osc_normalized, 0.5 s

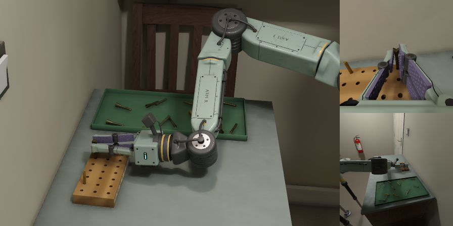R 851 146 63, 99 -10 -11, -11 -99 -8, 9. Base. Camera 635 1270 790, 4 -87 -49, -100 -7 4

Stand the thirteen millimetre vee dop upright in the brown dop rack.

[0.000, 0.001, -0.035, 0.000, 0.000, 0.000, 1.00, 0.000, 0.000, 0.000]
